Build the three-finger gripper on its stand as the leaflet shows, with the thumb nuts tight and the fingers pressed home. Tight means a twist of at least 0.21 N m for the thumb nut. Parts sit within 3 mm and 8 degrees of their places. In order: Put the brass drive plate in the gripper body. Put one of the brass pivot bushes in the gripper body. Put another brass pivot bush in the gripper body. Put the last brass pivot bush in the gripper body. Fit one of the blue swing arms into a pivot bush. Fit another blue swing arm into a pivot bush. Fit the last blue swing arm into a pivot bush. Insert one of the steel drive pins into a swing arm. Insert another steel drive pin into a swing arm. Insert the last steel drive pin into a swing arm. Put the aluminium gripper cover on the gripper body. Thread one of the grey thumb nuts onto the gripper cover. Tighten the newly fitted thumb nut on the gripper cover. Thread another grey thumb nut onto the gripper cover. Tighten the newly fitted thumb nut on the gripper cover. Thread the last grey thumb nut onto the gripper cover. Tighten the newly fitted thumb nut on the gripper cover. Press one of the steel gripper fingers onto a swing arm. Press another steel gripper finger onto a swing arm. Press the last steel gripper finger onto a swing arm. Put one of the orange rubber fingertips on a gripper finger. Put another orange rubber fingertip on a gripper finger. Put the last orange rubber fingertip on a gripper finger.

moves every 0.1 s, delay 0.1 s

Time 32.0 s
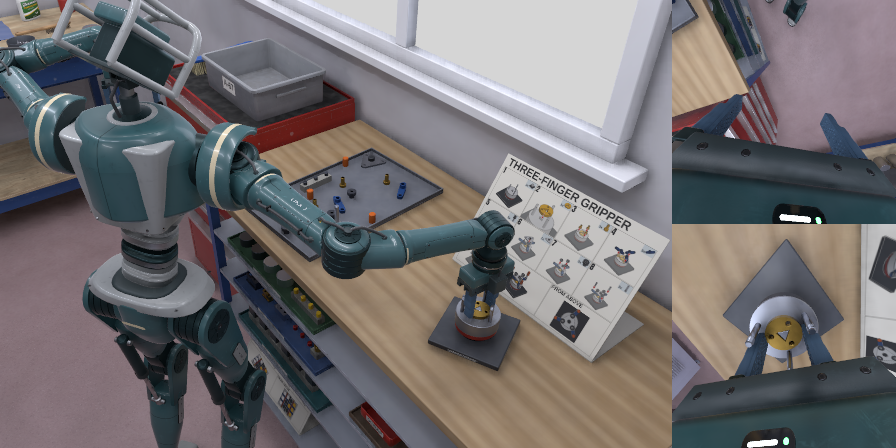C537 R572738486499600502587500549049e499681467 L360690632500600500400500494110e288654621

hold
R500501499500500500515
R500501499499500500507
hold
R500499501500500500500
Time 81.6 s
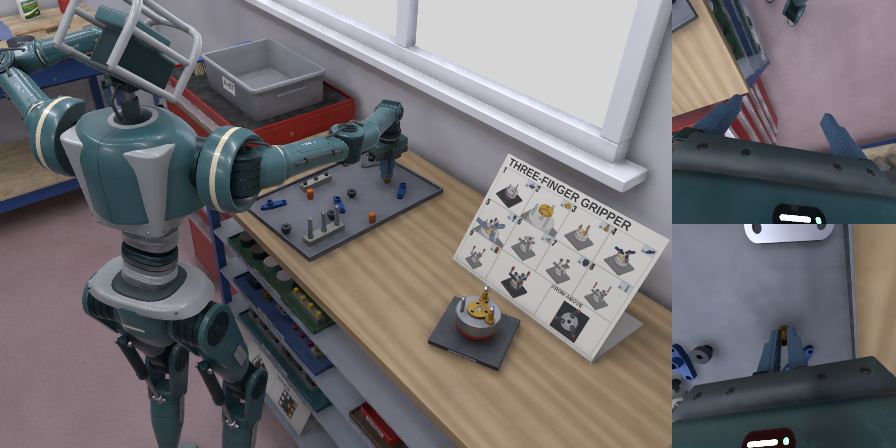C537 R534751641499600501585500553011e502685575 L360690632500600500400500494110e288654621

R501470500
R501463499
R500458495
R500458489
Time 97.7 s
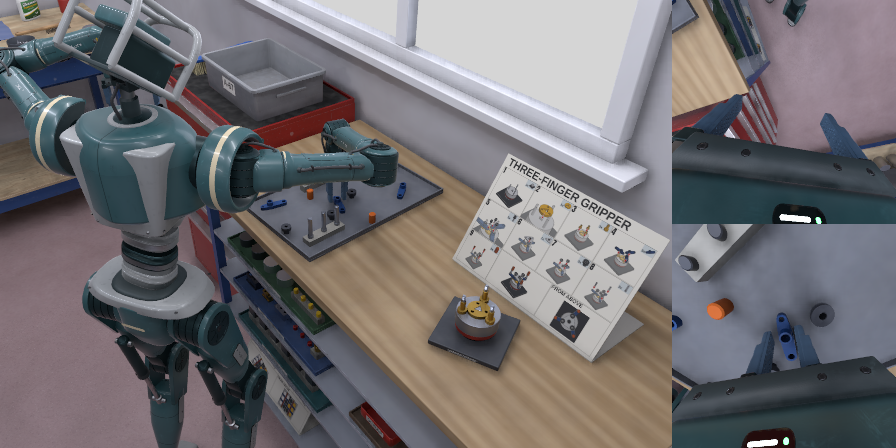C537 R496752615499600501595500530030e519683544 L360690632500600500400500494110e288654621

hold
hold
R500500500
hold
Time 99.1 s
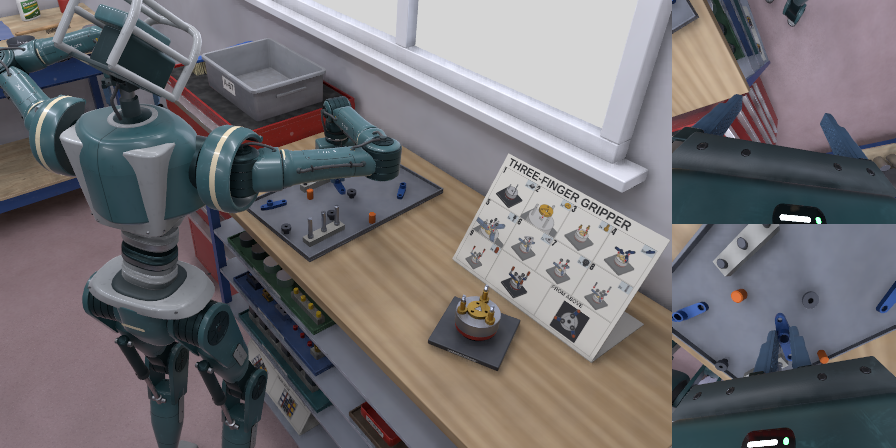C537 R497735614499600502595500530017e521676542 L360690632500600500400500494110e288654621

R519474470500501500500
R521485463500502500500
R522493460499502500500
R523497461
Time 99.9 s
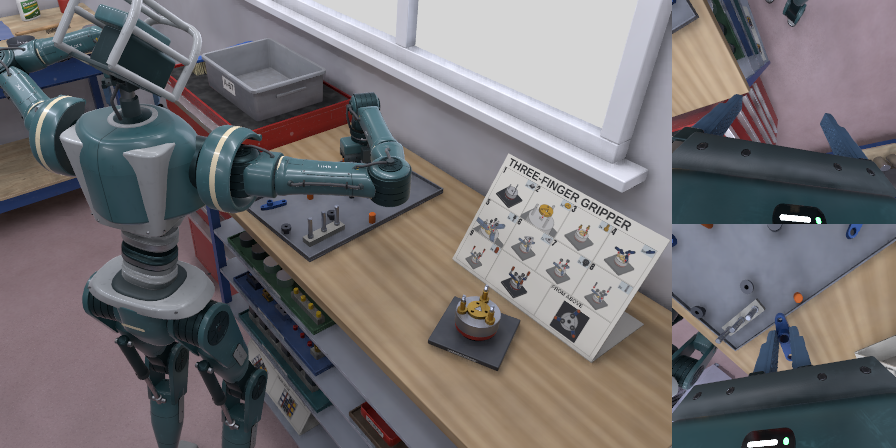C537 R514720583499600501596500527017e522672508 L360690632500600500400500494110e288654621

R525498460e488502460
R525498459500501500500
R524498459500502500500e484503464
R523498459
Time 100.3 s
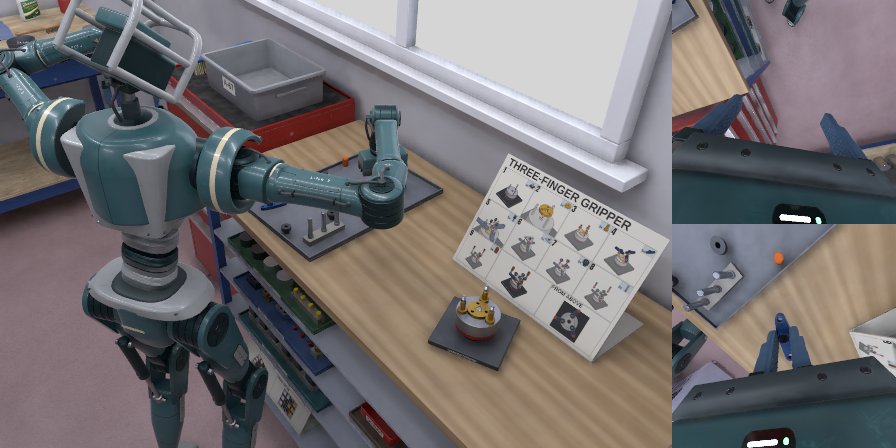C537 R524719568499600502597500525017e516672490 L360690632500600500400500494110e289655621

R524498460499501499500
R523498461499501499500e484503475
R523498461499502500500 Le499497500
R523497461e485503480
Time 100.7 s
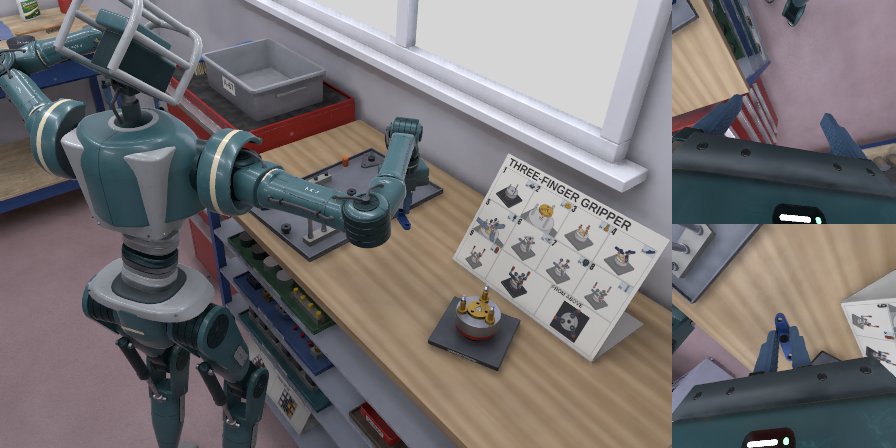C537 R535718547500600502597500523017e509672477 L360690632500600500400500494110e289656621

R523498461500501500500 Le499498500
R525498460500501500500e487506485
R526497459500502499500 Le499498499
R524498460
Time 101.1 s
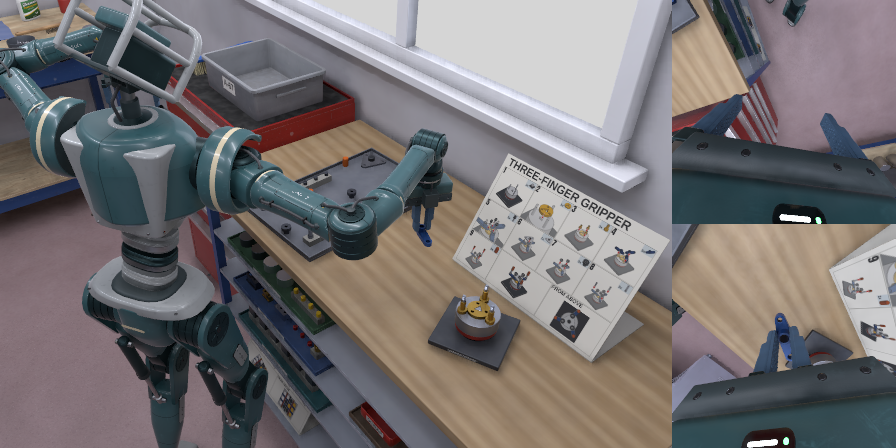C537 R544716532500600502598500521017e502672469 L360690632500600500400500494110e289655621

R523497461e492501492
R524498461499501500500
R525498462499502500500
R525497461
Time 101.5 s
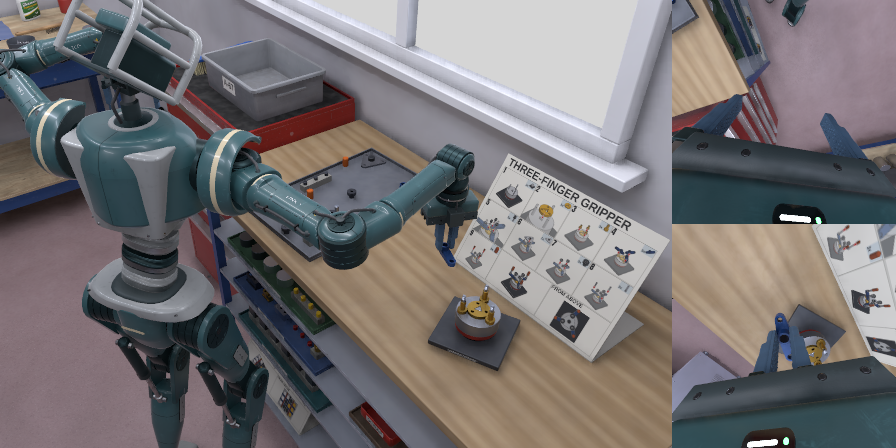C537 R556716511500600502598500519017e498673465 L360690632500600500400500494110e289655621

R525496459500501499500
R524496460500502499500e503500503
R524497461 Le499498500
R522503465e507500507
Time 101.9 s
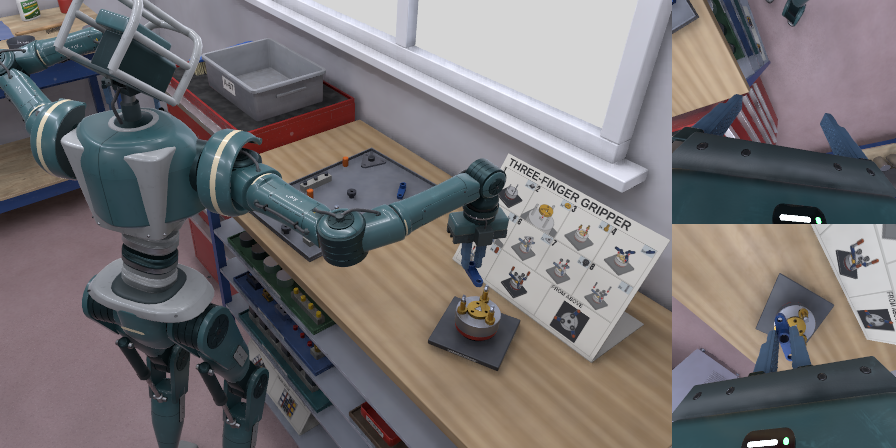C537 R567714493500600502599500516017e498672466 L360690631500600500400500494110e289656621

R518510470 Le499497500
R512517481e505506505
R506519492 Le499498500
R502516498e500506500
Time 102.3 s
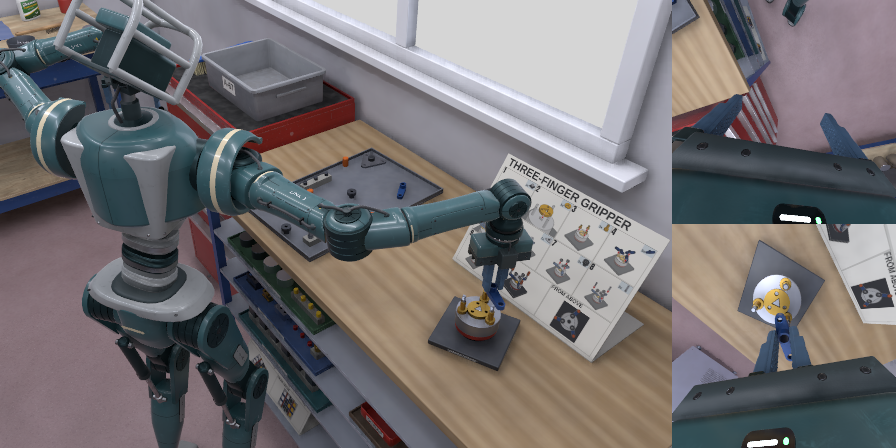C537 R575718480500600502599500516017e501672468 L360690632500600500400500494110e289655621

R500509500 Le499497500
R499505500e500505500
Le499498500
Re500503500
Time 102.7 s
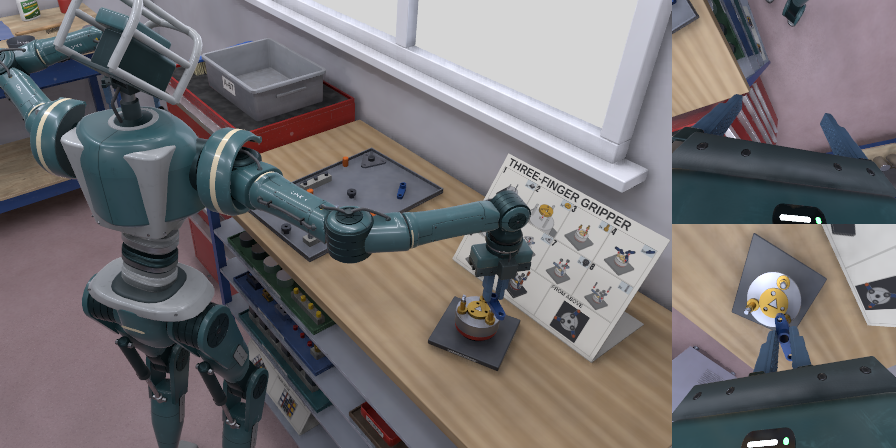C537 R575723480500600501599499516017e501673468 L360690632500600500400500494110e289655621

Le499497500
Re501504501
hold
hold
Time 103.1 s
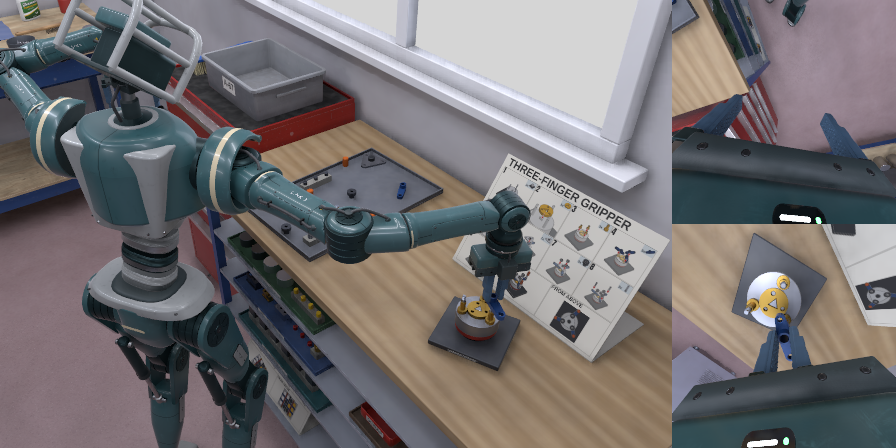C537 R575723480500600501599499516017e501673468 L360690632500600500400500494110e289655621

hold
hold
hold
R501500499500501500500
R502500499500502500500
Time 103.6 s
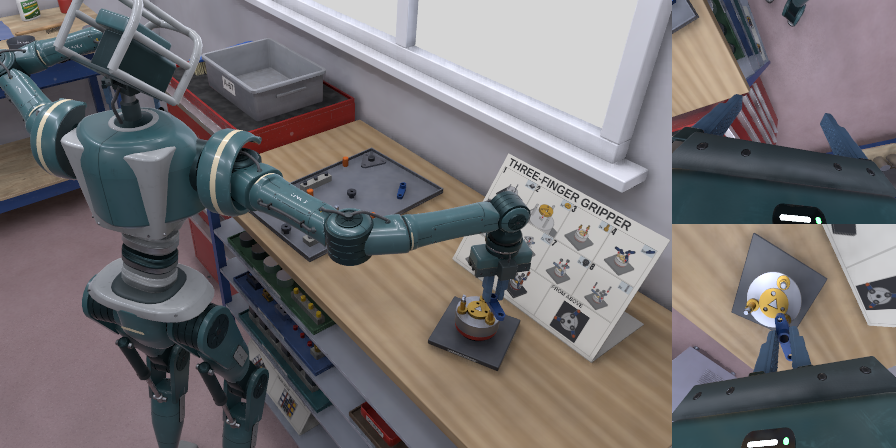C537 R575723480500600501599499516017e501674468 L360690632500600500400500494110e289655621

R502500499500502500500
R501502499
R500505500
R499506500
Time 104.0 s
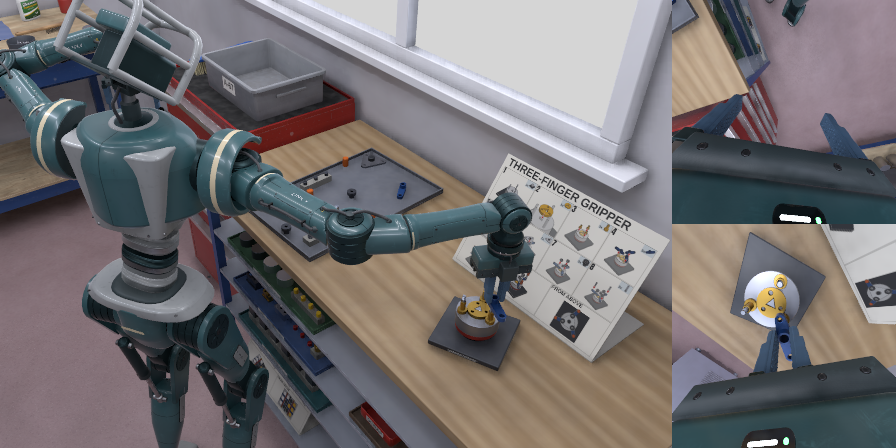C537 R576724479500600501599500514017e502674469 L360690632500600500400500494110e289655621

R499505499
R500505499
R500505500
R500505501
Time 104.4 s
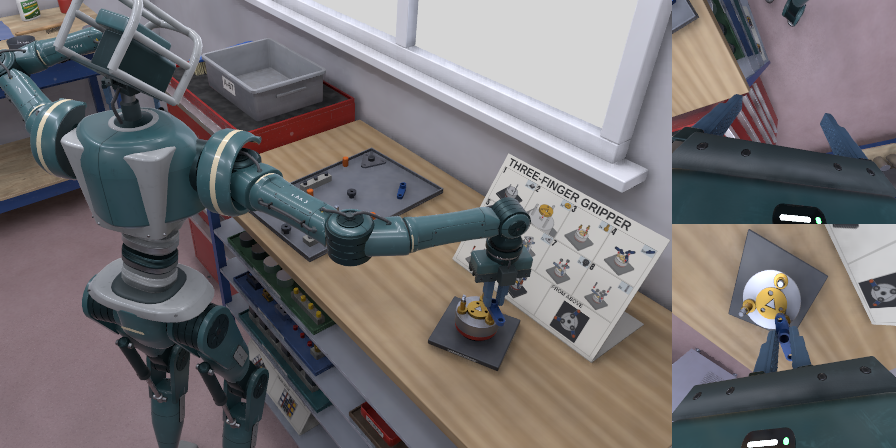C537 R576726479500600501599500514017e501674468 L360690632500600500400500494110e289655621

R500505500
R500504500
R500503500
R500502500
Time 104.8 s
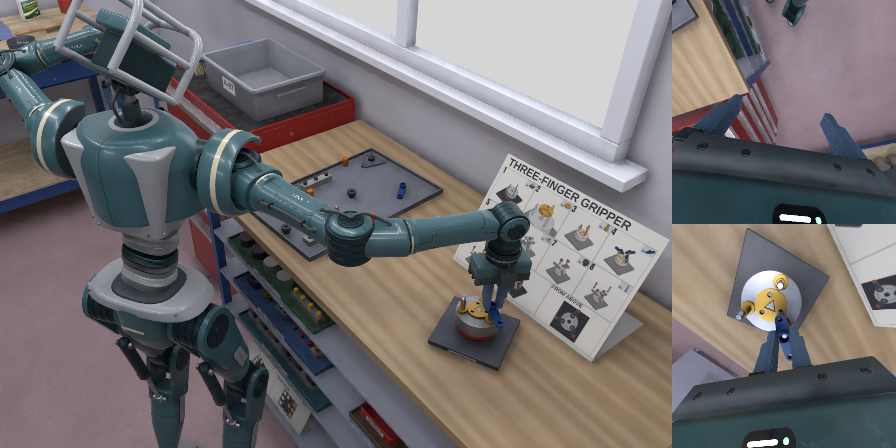C537 R576728479500600501599499514017e501675468 L360690632500600500400500494110e289655621

hold
R500501500
R500502500
R500503500
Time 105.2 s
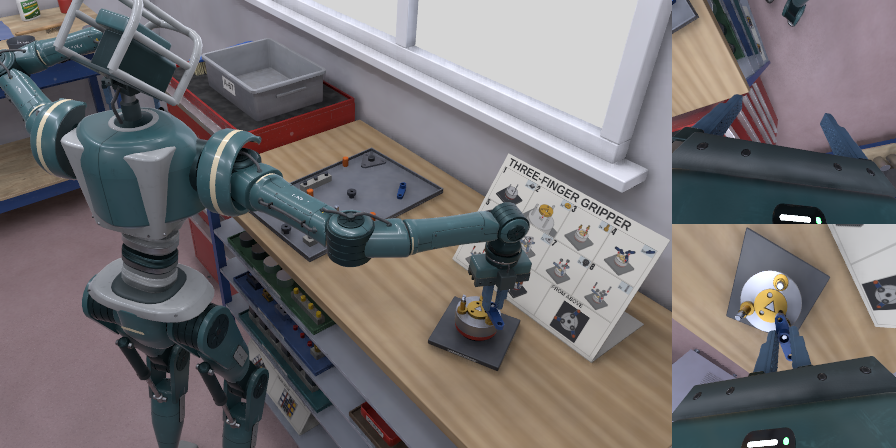C537 R576729479500600501599499514017e501675468 L360690632500600500400500494110e289655621

R500504500
R500505500
R500506500
R500506500
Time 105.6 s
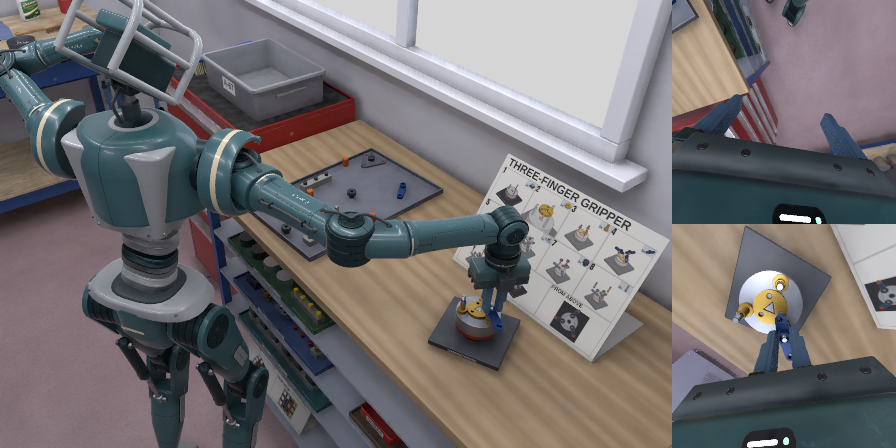C537 R576731479500600501599499514017e501675468 L360690632500600500400500494110e289655621

R500505500
R500505500
R500505500
R500505500
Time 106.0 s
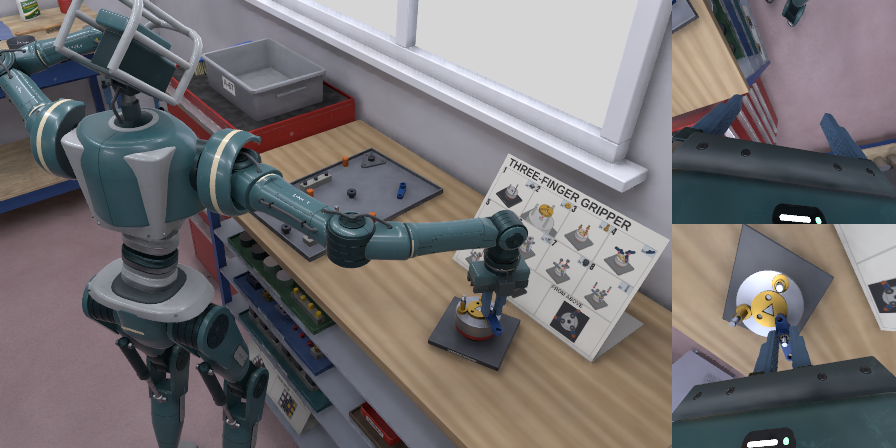C537 R576734479500600501599499514017e501676469 L360690632500600500400500494110e289655621

hold
R500505500
R500506500
R501501500
hold
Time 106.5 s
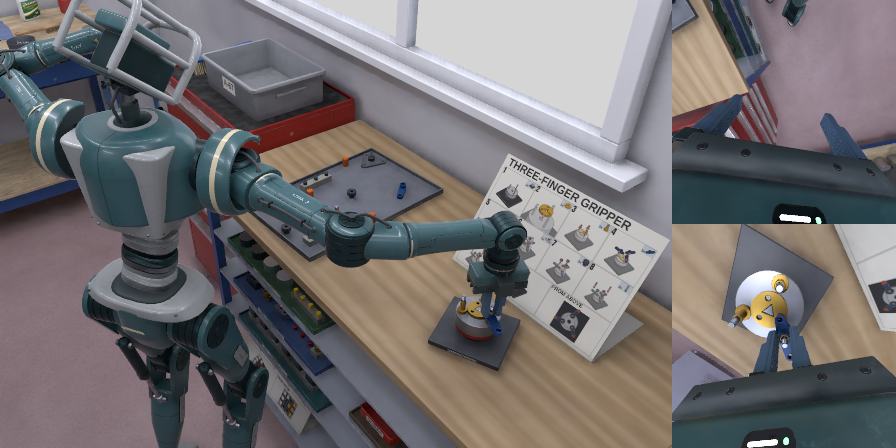C537 R576734479501600501599499514017e501676469 L360690632500600500400500494110e289655621

hold
hold
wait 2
R500501499500500500515
R500501499500500500510
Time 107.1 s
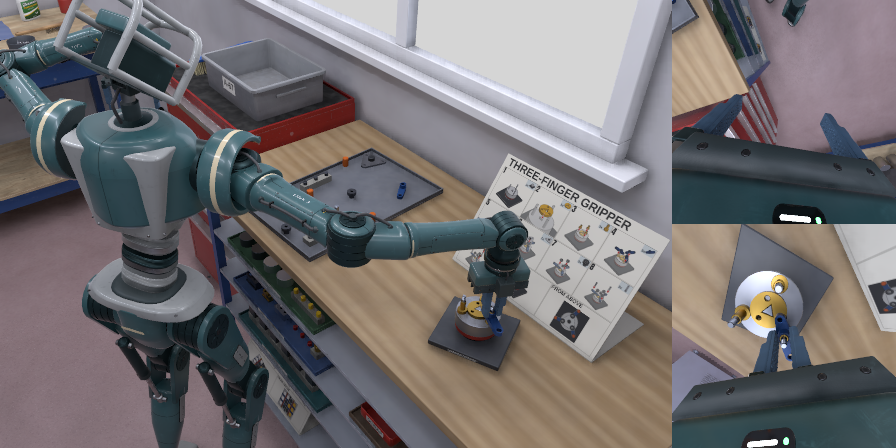C537 R576734479500600501599499514017e502675469 L360690632500600500400500494110e289655621

hold
hold
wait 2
R500496500
R500492500
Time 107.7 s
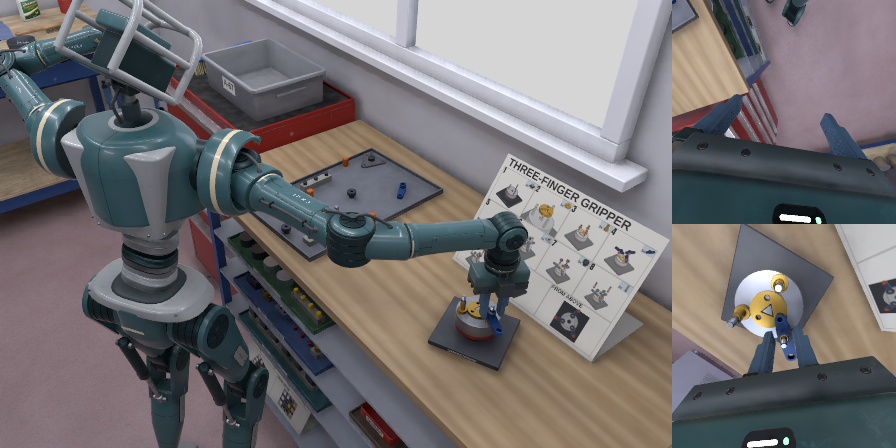C537 R576734479500600501599499514027e502676469 L360690632500600500400500494110e289655621

R499485499
R499478500
R495472506
R490469515
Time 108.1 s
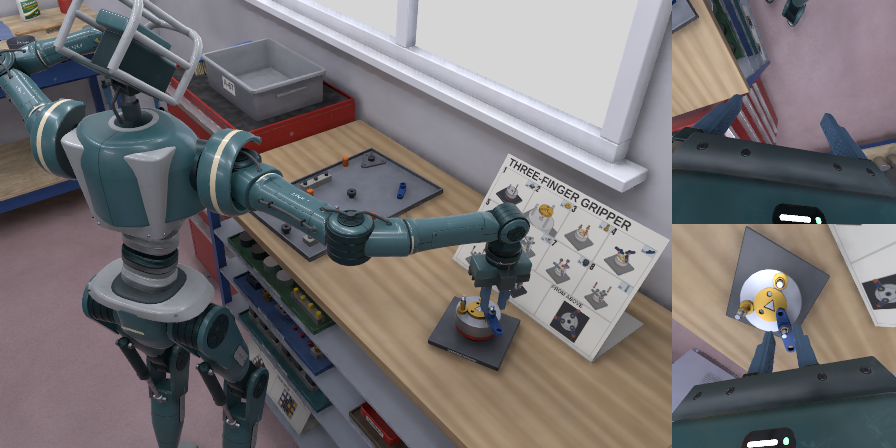C537 R576727479501600502599499514027e501674468 L360690632500600500400500494110e289655621

R483477526500501500500e493498493
R476488535500502501500
R472496540500505501500
R472500542500509500500
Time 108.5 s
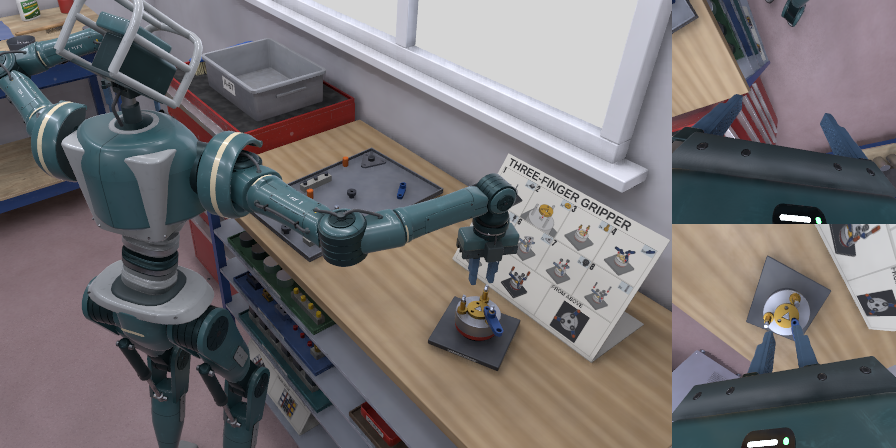C537 R569718490500600501599499513027e498672465 L360690631500600500400500494110e289656621

R472502542501511500500e497504497
R472502543501511501503 Le499497500
R472502542501511501500e503502503
R471502542500511501500 Le499498500
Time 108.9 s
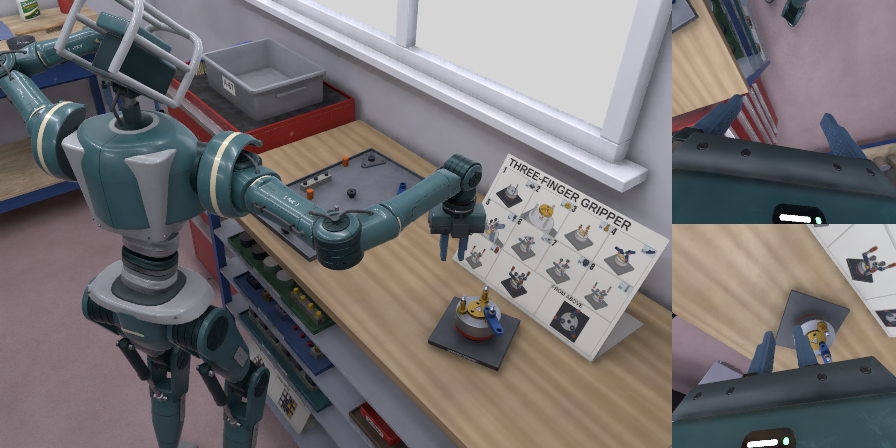C537 R556717508501600501600499498029e496672464 L360690632500600500400500494110e289656621

R471501541500511501500e508504507
R472501541501511500500
R472501540501511500500
R472500541500510500500
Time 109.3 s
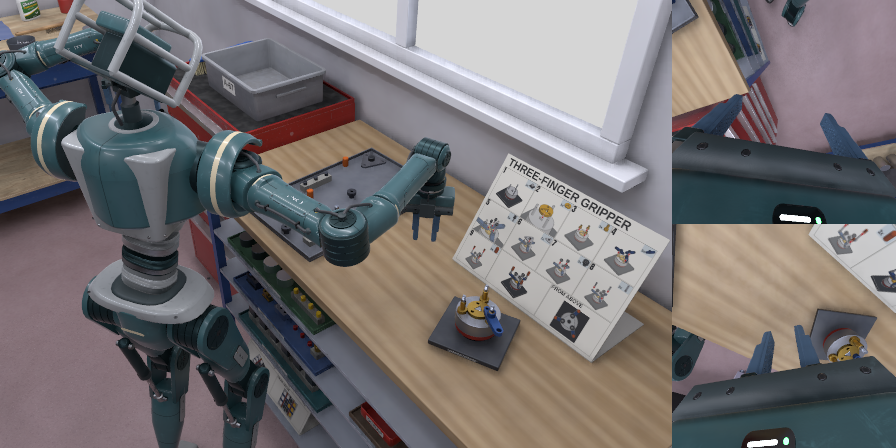C537 R544718527501600501598499481030e499672467 L360690631500600500400500494110e289656621

R472501540500510501500
R472501540501511501500
R472501540501511500500
R472502540500511500500
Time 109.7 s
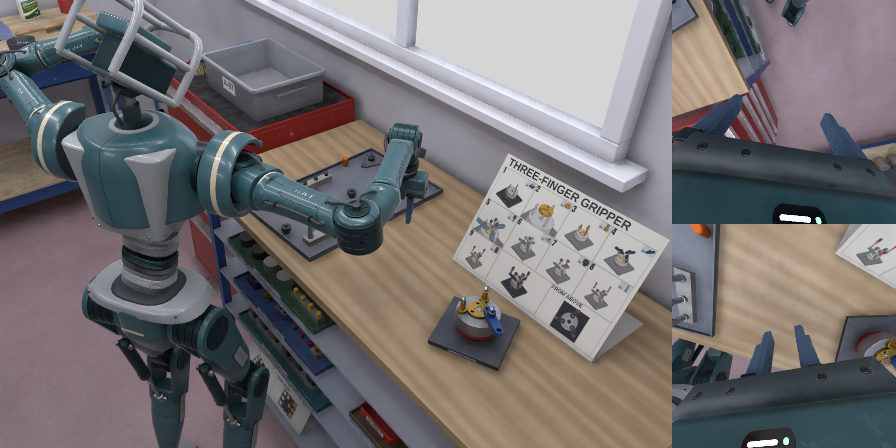C537 R533718543501600501594500467030e506672474 L360690632500600500400500494110e289656621

R472503540500511501500
R472502540500511501500
R471502538500511500500
R470502536501511500500
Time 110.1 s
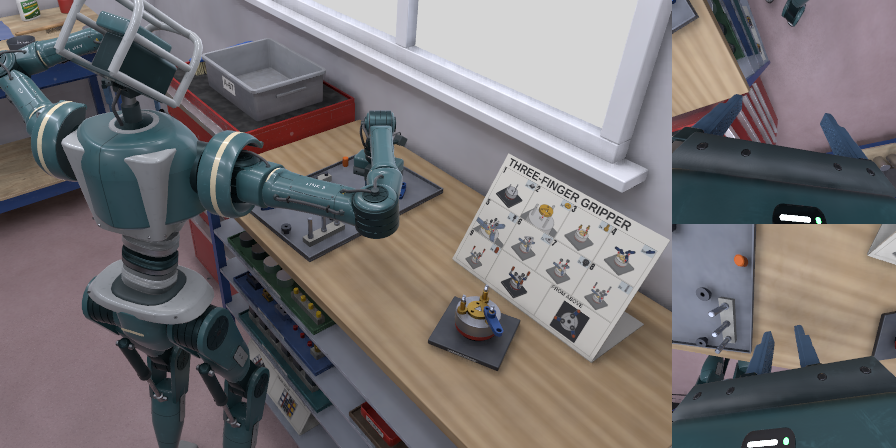C537 R519719563501600501587500450030e515673488 L360690632500600500400500494110e289656621

R467502535501511500500e513499538
R464502533500511500500
R461501531500510500500e509499542
R460501530500510500500 Le500502500
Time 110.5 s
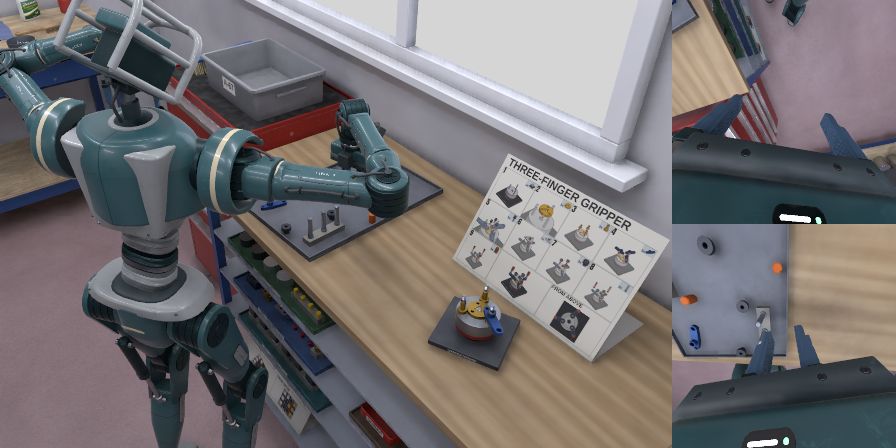C537 R505720579501600501577499436030e521673506 L360690632500600500400500494110e289655621

R460501528501511500500e503500544
R460502526501511501500 Le501502500
R459501524501511501500e497497544
R456502522500511500500 Le501504500
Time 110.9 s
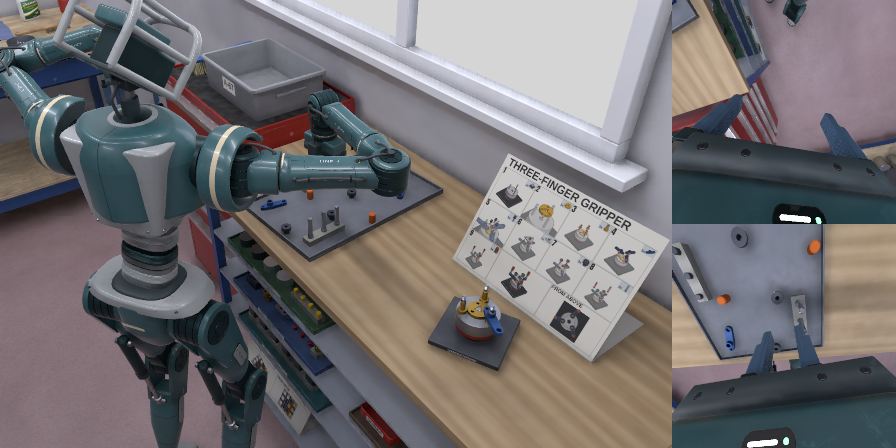C537 R487720591501600501566500425030e523675526 L360690632500600500400500494110e289654621

R455501522500511500500e490497548
R454505520500511501500 Le501503500
R456505521501511500500e484498546
R458509519500510500500
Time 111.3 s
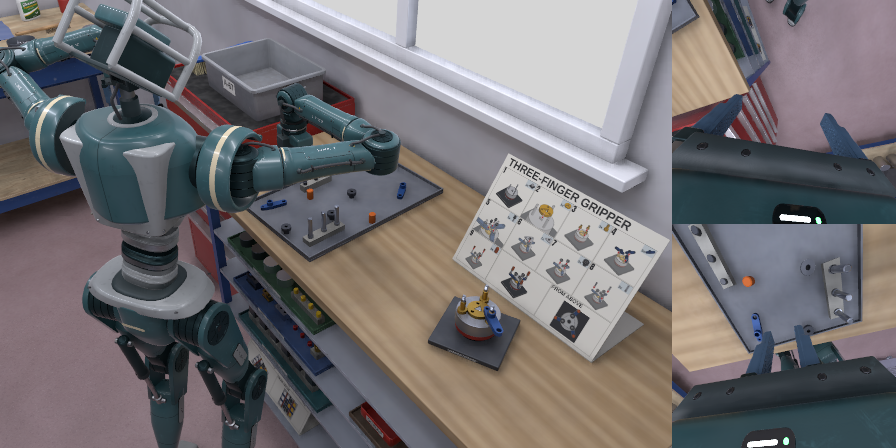C537 R467722601501600501552500415030e519675547 L360690632500600500400500494110e289655621

R463516518500508500500
R469530514500506501500
R481537509
R492540503
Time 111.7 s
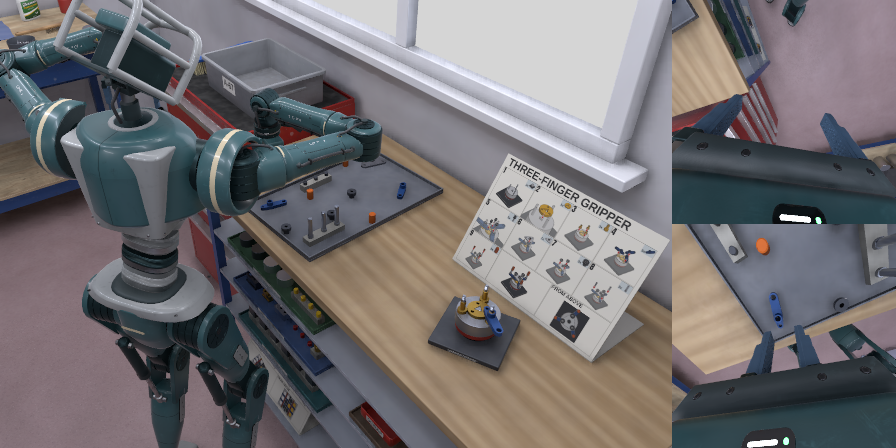C537 R452728609502600500542499409030e511678565 L360690632500600500400500494110e289655621

R499535500
R500527500
R501518501500501500500
R500510501
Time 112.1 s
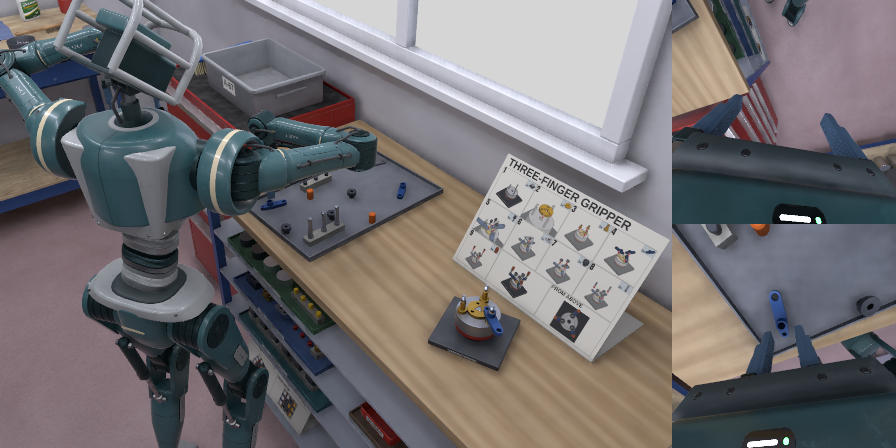C537 R449744610501600500540500409030e509686566 L360690632500600500400500494110e289655621

R500504500
hold
hold
hold
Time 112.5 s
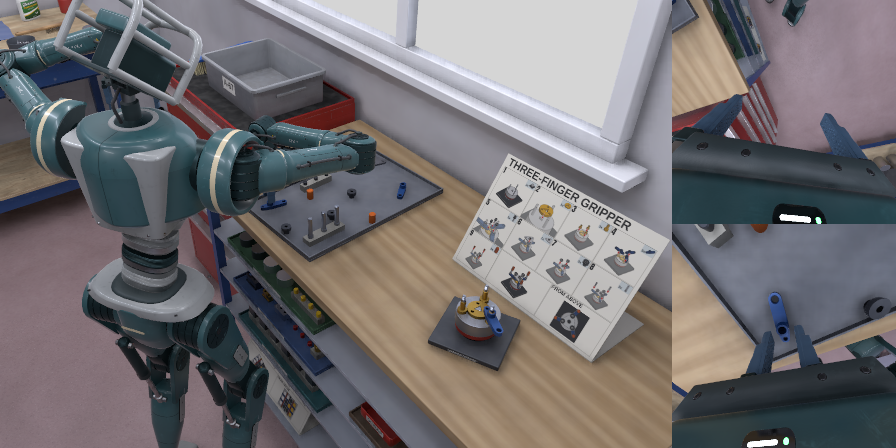C537 R449748610501600500540500408030e509687566 L360690632500600500400500494110e289655621

R500502500
R501504501
R501506501
R500507501
R500508501
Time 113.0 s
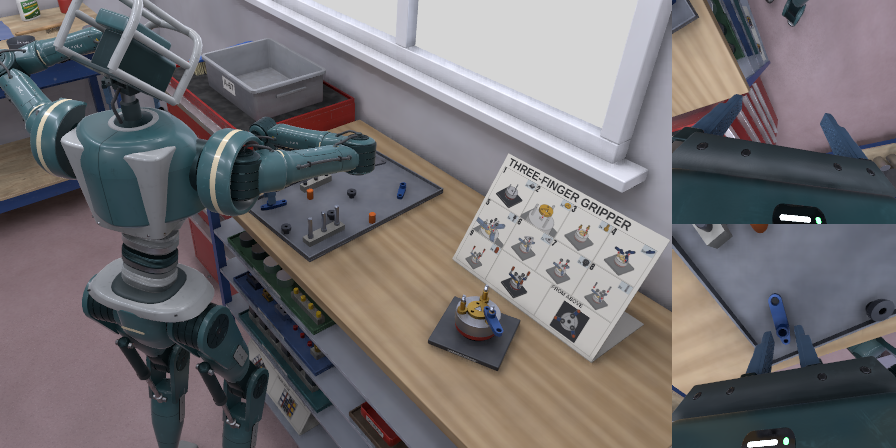C537 R449749611501600500540500408030e509688566 L360690632500600500400500494110e289655621

R501509501
R501507501
R500503500
hold
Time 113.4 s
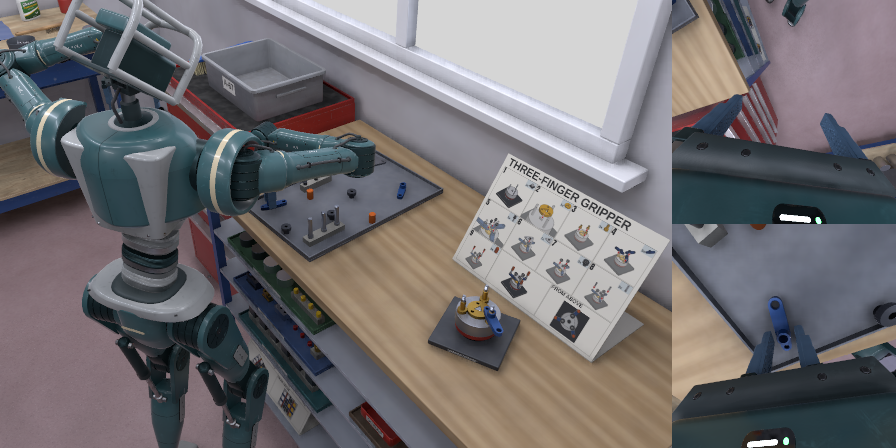C537 R449753611501600500540500408030e508690566 L360690632500600500400500494110e289655621

R500501500500500500470
hold
R500500500
hold
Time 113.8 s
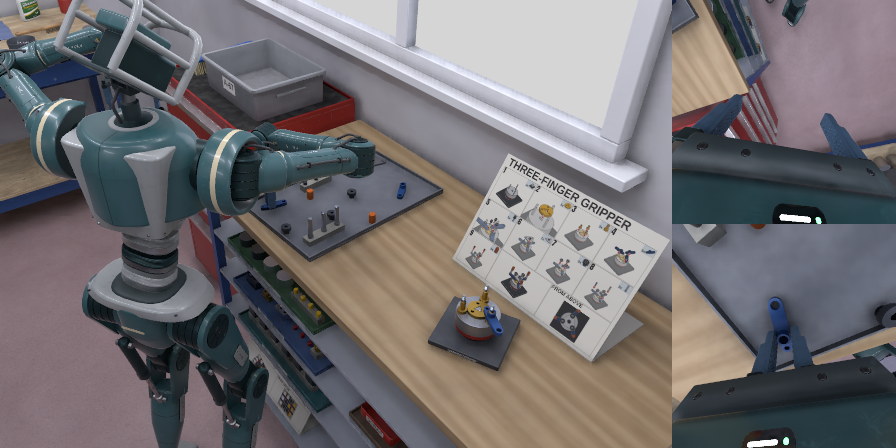C537 R449753611501600500540500408018e508690566 L360690632500600500400500494110e289655621

hold
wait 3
R500496500
R500492500
R500485500e502490501
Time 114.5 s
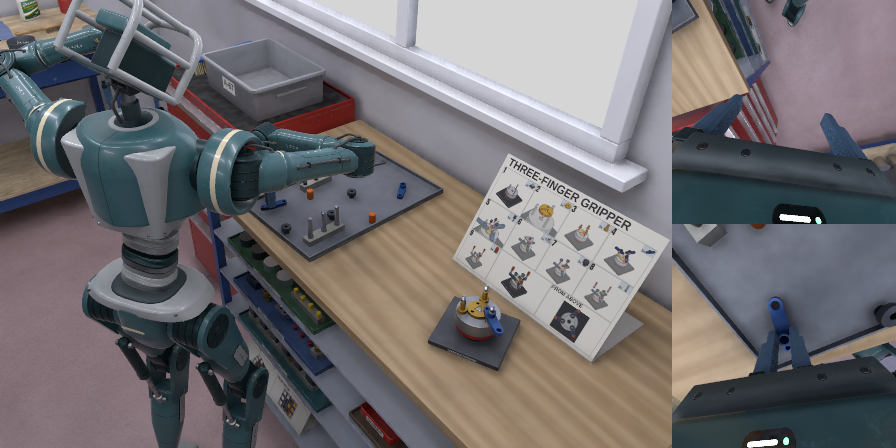C537 R449753611501600500540500408017e508690566 L360690632500600500400500494110e289655621

R500478500
R500470500
R500463500
R501458499
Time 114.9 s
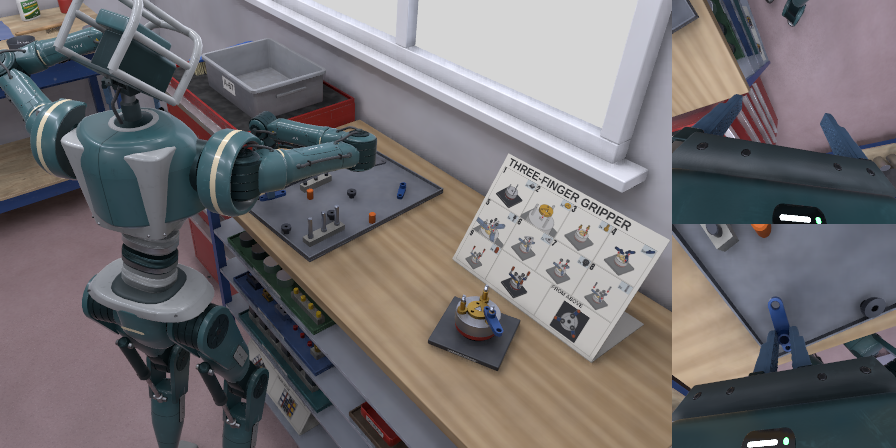C537 R449743611501600500540500408017e509685566 L360690632500600500400500494110e289655621

R504455498500499500500
R513459494
R524466489500498500500
R535478486500497500500
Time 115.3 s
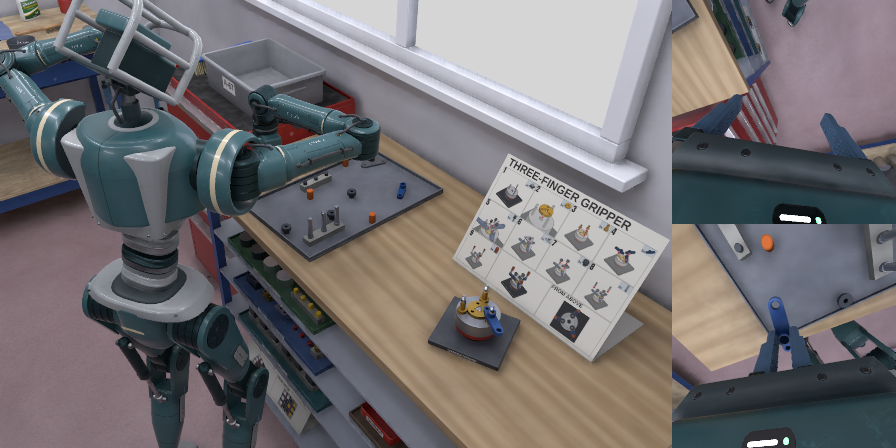C537 R452724610501600501540500408017e511676564 L360690632500600500400500494110e289655621

R541489484
R543495483499498500500e517495459
R543497483
R543498482500498499500
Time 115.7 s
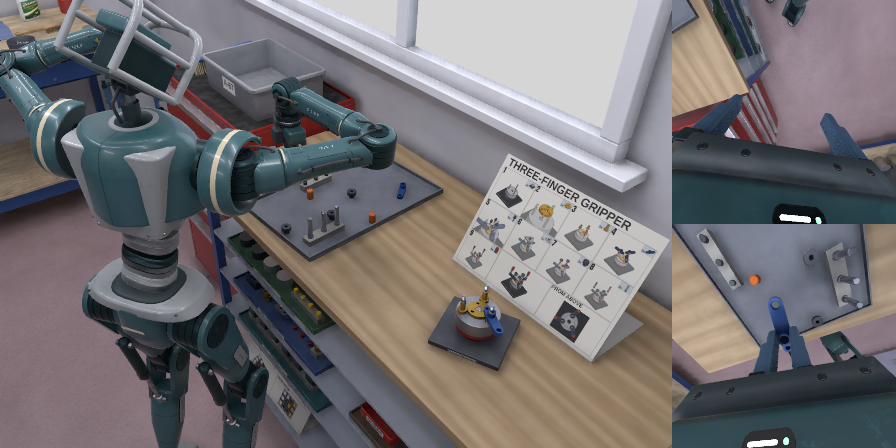C537 R469717602501600501544500410017e519673547 L360690632500600500400500494110e289655621

R543499480500497499500
R542499479
R541498478500498500500
R540498476500498500500
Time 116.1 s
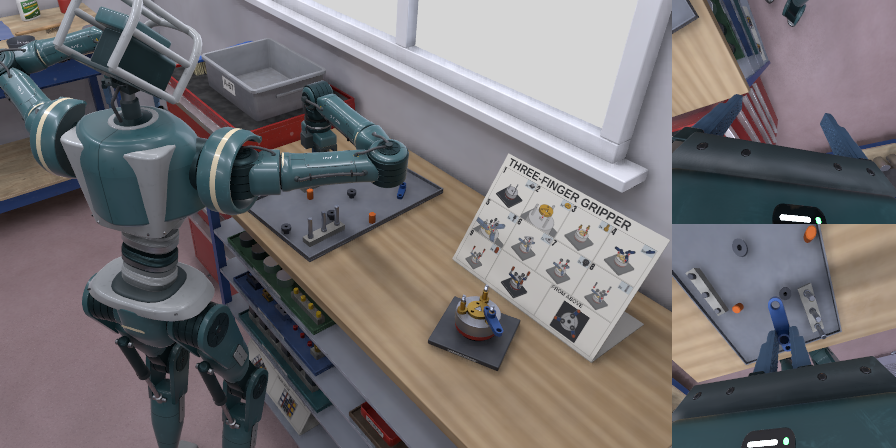C537 R485717595501600501547500412017e523673528 L360690632500600500400500494110e289655621

R539498474500498500500
R538498472500498499500
R538498470500498499500
R536498469500498500500
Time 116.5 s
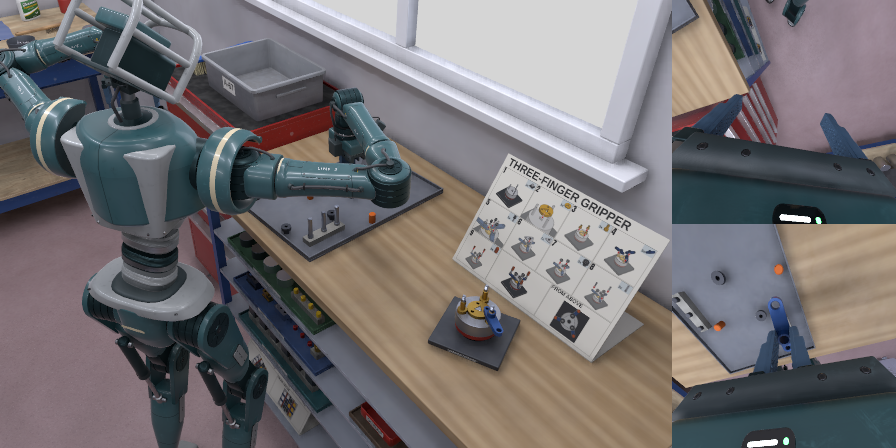C537 R505716582501600501550500413017e522673509 L360690632500600500400500494110e289655621

R533498468499498500500e490502466
R532498466499497500500
R532497465
R531498463500498500500e485500468
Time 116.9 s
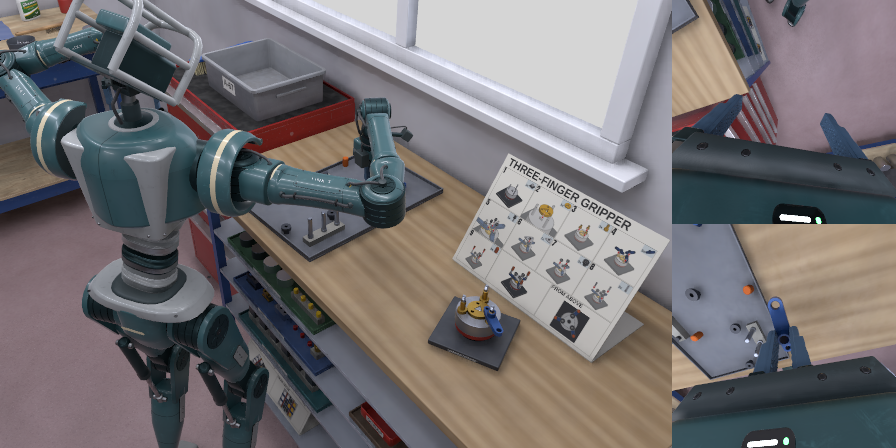C537 R520715567501600501553500415017e517673493 L360690632500600500400500494110e289656621

R530499463500498499500
R528499463500498499500
R527499463500497500500e486502478
R528500463
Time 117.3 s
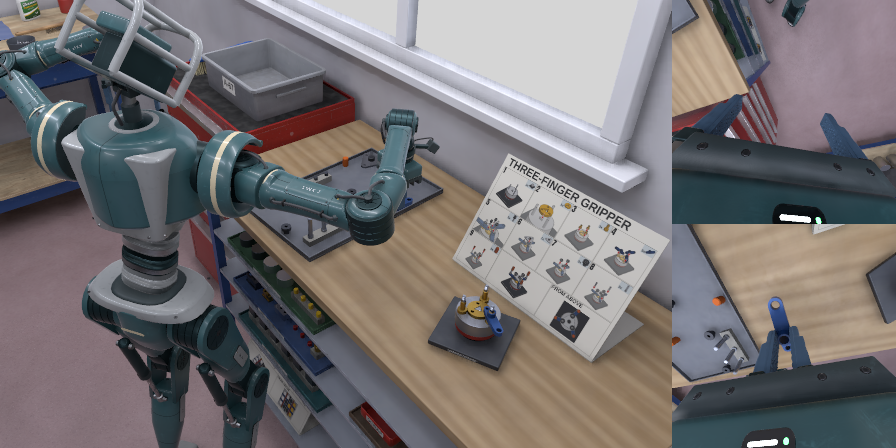C537 R534714550501600501556500417017e510672479 L360690632500600500400500494110e289656621

R528500464499498500500
R529500463499498499500
R529500462500498499500e490502488
R529500463500498500500 Le499497500
